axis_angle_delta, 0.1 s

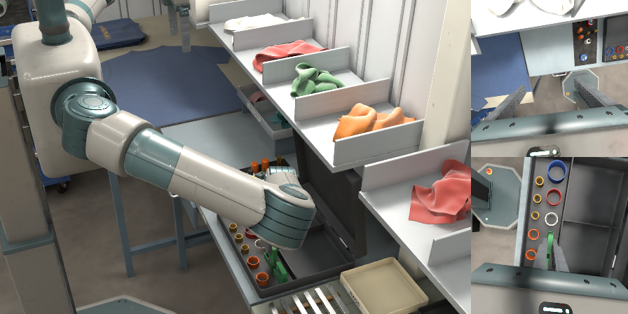R 485 -227 68, 0 17 -99, 100 0 0, 11. L 439 407 417, 0 0 -100, 0 -100 0, 128. Base. Camera 7 -1286 1191, 28 77 -58, 94 -35 -2

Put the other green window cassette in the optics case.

right position: 0.0 0.0 -1.3; gripper: 0.8
left position: 0.0 0.0 0.0
base: 0.0 0.0 0.0
